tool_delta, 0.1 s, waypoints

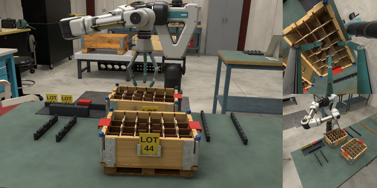R 18 333 1185, 1 100 0, 92 -1 40, 65, tips 0 -39 200, 33 19 199, -33 19 199. Base. Camera 507, 1 31 95, 100 -2 0

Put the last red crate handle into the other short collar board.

R539462498500501479499t500500500i500500500m500501500 B500501500
